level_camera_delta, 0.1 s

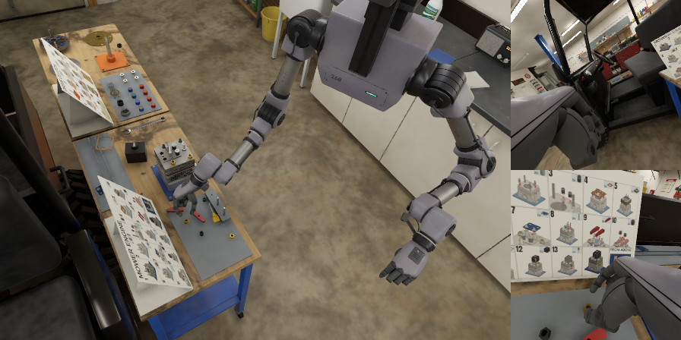R -163 1194 713, 11 91 -40, -99 10 -5, 15, tips 15 25 124, 22 68 126, 5 43 74, -11 40 66, -27 37 60. L 476 986 401, -30 94 -19, 60 34 72, 0, tips 21 -44 80, 20 -47 125, 5 -44 74, -11 -40 66, -27 -37 60. Base. Camera 1256, 7 78 62, 100 -9 0

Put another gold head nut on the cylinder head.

R500527499500500500499t500500500i500501499m500500500r500500500l500500500 L500500500500500500500t500499500i500500500m500500500r500500500l500500500
